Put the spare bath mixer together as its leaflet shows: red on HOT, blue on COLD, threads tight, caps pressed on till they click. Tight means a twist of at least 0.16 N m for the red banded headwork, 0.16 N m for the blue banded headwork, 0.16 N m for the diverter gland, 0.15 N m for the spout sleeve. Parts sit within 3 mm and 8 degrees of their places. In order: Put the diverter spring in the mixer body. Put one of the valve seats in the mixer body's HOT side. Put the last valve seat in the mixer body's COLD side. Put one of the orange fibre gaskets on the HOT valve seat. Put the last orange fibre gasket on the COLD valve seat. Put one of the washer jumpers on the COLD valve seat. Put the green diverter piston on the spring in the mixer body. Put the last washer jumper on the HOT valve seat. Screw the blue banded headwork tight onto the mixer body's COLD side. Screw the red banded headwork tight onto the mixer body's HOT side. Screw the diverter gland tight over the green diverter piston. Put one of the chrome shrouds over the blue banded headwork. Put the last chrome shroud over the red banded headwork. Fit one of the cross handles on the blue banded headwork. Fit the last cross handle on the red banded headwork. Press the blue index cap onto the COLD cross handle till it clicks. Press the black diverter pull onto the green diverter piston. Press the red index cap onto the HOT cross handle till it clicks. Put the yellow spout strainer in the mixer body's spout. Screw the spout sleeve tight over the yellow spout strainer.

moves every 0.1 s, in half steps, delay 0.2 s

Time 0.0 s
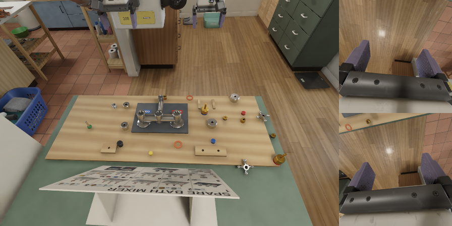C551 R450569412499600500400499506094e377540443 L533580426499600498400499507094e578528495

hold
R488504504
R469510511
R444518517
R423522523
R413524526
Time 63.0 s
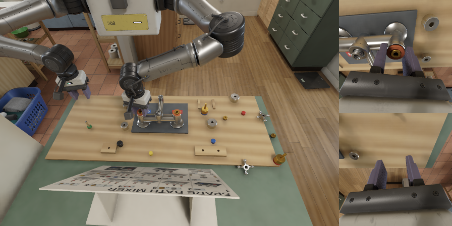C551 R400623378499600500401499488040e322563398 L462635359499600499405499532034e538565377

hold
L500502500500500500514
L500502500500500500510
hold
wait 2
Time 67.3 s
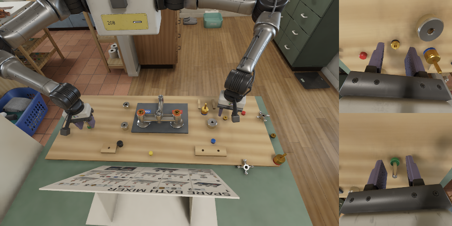C551 R400649359500600500401500489040e331576392 L553647362499600499405499532044e589566428

hold
hold
L500500500
R500502500500500500495 L500502500500500500495
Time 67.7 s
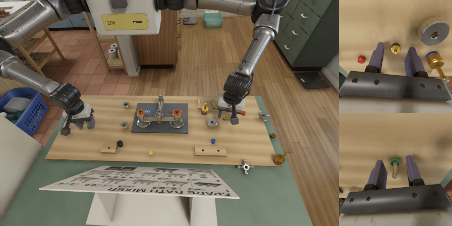C551 R400649359500600500401500489040e331576392 L554650362499600499405499532044e588567427

R500506500 L500506500
R500510500 L498508499
R500512500499498502500 L498512499
R500514500499498502495 L500514500
R502514501 L499512502500500500495
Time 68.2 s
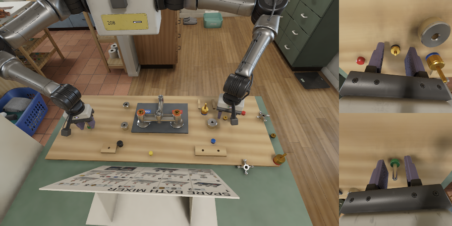C551 R400651359499600500401499489035e332577392 L553651362499600499405499532041e588567427

R502512501 L499508502
R502508501 L500506500500500500496
R500504500 L500504500
R500502500
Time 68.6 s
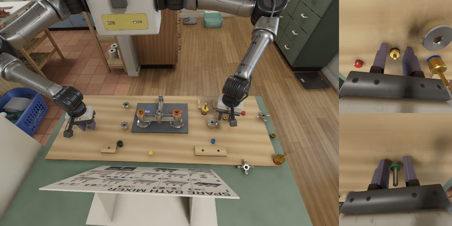C551 R400653359499600500401499488030e333578392 L553654362499600499405499532030e588568426

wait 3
R500500500500500500497 L500500500500500500497
R500500500500500500508 L500500500500500500496
L502500501500500500508
hold
